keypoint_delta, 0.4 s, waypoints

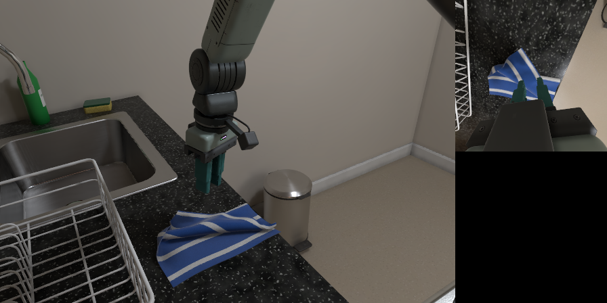R -57 378 562, -14 99 2, 59 7 80, 25. Camera 1383, -3 49 87, 100 5 0

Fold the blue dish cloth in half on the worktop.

R410532527528505499537499491
